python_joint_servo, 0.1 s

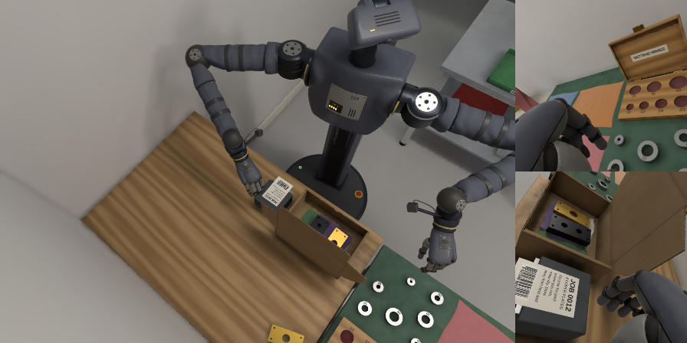R joints 88 70 -116 123 81 -31 -10, 409 -203 162, 0 0 -100, 47 88 0, 67, tips 15 6 124, 21 88 126, 4 88 126, -13 88 121, -28 90 109. L joints 73 96 -77 131 45 -62 75, 457 420 303, 20 -1 -98, -89 -41 -18, 13, tips 15 -27 124, 15 -67 126, 6 -43 74, -10 -40 66, -22 -39 59. Torso joints 810. Base. Camera 866 133 1386, -37 -25 -89, -49 87 -5
right.servo_j([1.544, 1.218, -2.018, 2.146, 1.405, -0.545, -0.177])
right.gripper.move(0.067)
right.move_thumb(0.015, 0.006, 0.124)
right.move_index(0.021, 0.088, 0.126)
right.move_middle(0.004, 0.088, 0.126)
right.move_ring(-0.013, 0.088, 0.121)
right.move_little(-0.028, 0.090, 0.109)
left.servo_j([1.272, 1.673, -1.352, 2.287, 0.791, -1.075, 1.300])
left.gripper.move(0.013)
left.move_thumb(0.015, -0.027, 0.124)
left.move_index(0.015, -0.067, 0.126)
left.move_middle(0.006, -0.043, 0.074)
left.move_ring(-0.010, -0.040, 0.066)
left.move_little(-0.022, -0.039, 0.059)
torso.move(0.810)
base.move(0.000, 0.000, 0.000)

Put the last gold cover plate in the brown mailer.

right.servo_j([1.535, 1.253, -2.003, 2.065, 1.460, -0.532, -0.208])
left.move_thumb(0.015, -0.027, 0.125)
left.move_index(0.015, -0.066, 0.126)
